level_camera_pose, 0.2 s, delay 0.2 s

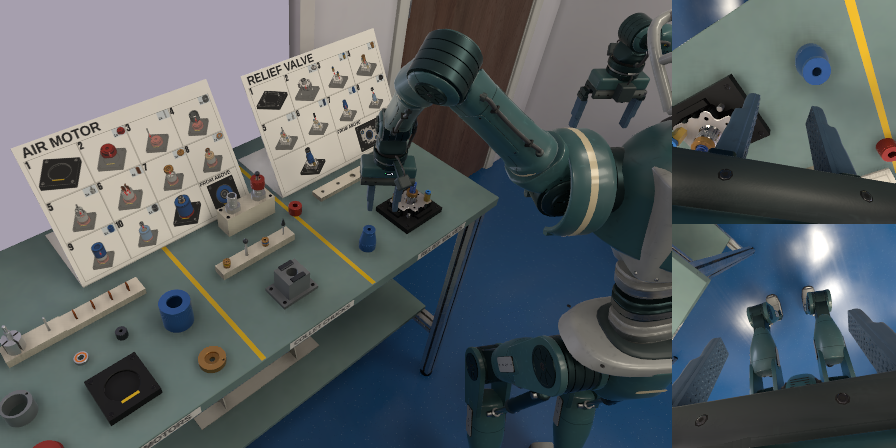R 623 678 1052, 0 100 0, 99 0 11, 110. L 145 818 905, 0 100 0, -100 0 -2, 44. Base. Camera 920, 4 70 72, 100 -5 0
R656669513500600500599500511110 L536704476500600500400500498044 B500500500

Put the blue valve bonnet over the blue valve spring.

L532706471500600500405500469049
